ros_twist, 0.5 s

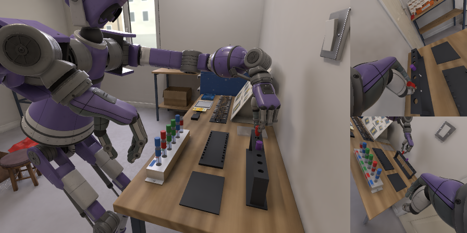R 376 -286 984, 0 0 -100, 87 50 0, 19, tips 15 30 125, 21 64 125, 4 64 125, -12 64 122. L 657 47 926, 0 0 -100, -36 93 0, 5, tips 15 -31 125, 16 -59 125, 6 -44 74, -10 -40 66. Base. Camera 588 -564 1190, -31 88 -37, 95 32 -2

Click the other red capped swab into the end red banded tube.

right_twist: {linear: {x: 0.000, y: 0.000, z: 0.000}, angular: {x: 0.00, y: 0.00, z: 0.00}}
right_gripper: {position: 0.019}
right_thumb: {thumb_x: 0.000, thumb_y: 0.000, thumb_z: 0.000}
right_index: {index_x: 0.000, index_y: 0.000, index_z: 0.000}
right_middle: {middle_x: 0.000, middle_y: 0.000, middle_z: 0.000}
right_ring: {ring_x: 0.000, ring_y: 0.000, ring_z: 0.000}
left_twist: {linear: {x: -0.027, y: 0.007, z: 0.169}, angular: {x: 0.00, y: 0.00, z: -0.13}}
left_gripper: {position: 0.000}
left_thumb: {thumb_x: 0.002, thumb_y: -0.016, thumb_z: -0.006}
left_index: {index_x: 0.001, index_y: 0.015, index_z: -0.007}
left_middle: {middle_x: 0.000, middle_y: 0.000, middle_z: -0.007}
left_ring: {ring_x: 0.000, ring_y: 0.000, ring_z: -0.007}
cmd_vel: {linear: {x: 0.000, y: 0.000}, angular: {z: 0.000}}
